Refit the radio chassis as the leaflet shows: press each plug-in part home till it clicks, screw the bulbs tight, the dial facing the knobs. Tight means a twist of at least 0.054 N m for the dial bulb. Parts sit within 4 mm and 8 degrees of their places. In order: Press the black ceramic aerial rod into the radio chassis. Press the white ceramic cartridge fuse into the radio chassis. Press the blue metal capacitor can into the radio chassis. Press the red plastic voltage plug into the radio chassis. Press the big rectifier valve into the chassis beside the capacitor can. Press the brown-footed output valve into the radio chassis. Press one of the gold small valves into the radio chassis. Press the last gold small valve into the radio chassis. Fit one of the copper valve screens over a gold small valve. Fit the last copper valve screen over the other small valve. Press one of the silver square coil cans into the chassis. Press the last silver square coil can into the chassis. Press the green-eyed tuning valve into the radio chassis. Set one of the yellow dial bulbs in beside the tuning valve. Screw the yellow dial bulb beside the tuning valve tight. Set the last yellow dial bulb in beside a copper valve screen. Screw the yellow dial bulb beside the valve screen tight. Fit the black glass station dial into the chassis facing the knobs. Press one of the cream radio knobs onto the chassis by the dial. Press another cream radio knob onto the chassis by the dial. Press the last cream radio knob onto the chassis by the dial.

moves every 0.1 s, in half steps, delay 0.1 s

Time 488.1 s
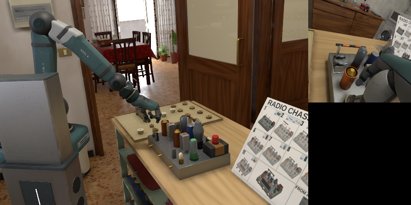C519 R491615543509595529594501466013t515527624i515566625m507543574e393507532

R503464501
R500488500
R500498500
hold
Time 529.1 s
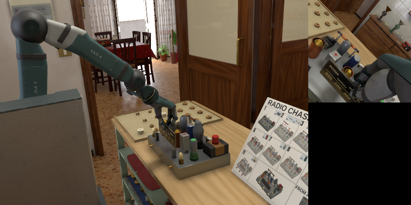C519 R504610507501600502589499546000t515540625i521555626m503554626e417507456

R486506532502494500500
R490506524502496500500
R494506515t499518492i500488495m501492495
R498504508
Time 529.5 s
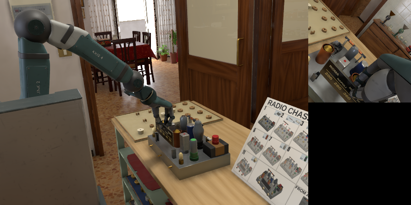C519 R502612512500600503587498549000t515540625i521555625m503554625e418507457

R499504504
R500504502
hold
R500502500
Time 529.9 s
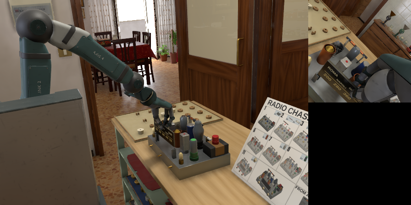C519 R502613513500600503587498549000t515540625i522554625m503554625e419507458

hold
hold
hold
R498498500
R499500498502502500500
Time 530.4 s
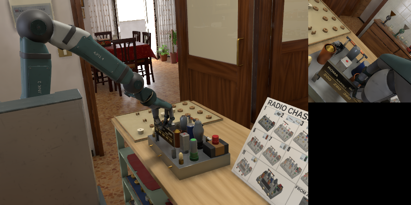C519 R502613513500600503587498549000t515540625i522554625m503554625e419507458

R499500498
R499500498502504500500
R497500497
R497500497502502500500
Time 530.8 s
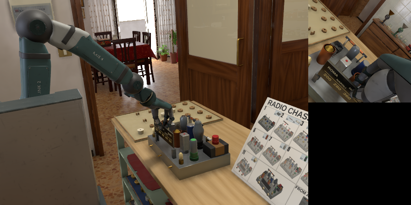C519 R502613512500600504588498547000t515540625i522554625m503554625e418507457

R499500498502502500500
R500502500
R500502500
hold
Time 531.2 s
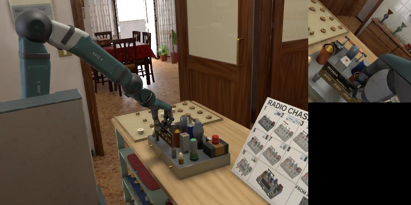C519 R502614512500600505589498546000t515540625i522554625m503554625e418507457

hold
R500500500t501519493i498489495
hold
hold
hold
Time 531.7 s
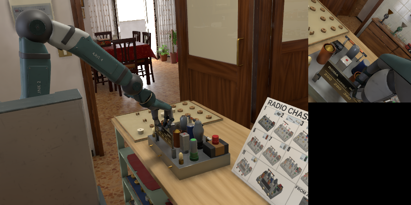C519 R502614512500600505589498546000t515540625i521555625m503553625e419507457

R500500500
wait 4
R500500500
R502502500
hold
R502500500
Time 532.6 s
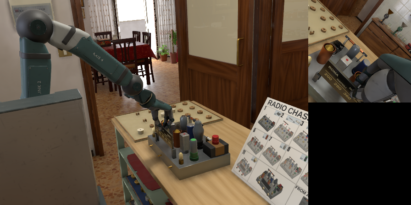C519 R502614512500600505589498546000t515540625i521555625m503553625e419507458

hold
R500500500
R500502500
R500502500
R500502500
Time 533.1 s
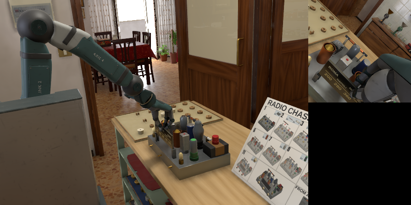C519 R502615512500600505589498546000t515540625i521555625m503553625e419507458

R500502500
R500502500
R500502500
R500502500
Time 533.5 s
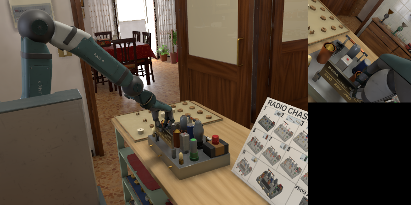C519 R502615512500600505589498546000t515540625i521555625m503553625e420507458

R500502500
R500504498
R500504498
R500498498
hold
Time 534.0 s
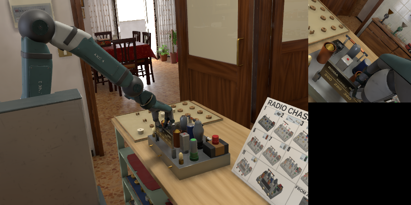C519 R502615512500600505589498546000t515540625i521555625m503553625e420507458

R500500500
hold
Rt499519492
hold
R500500498
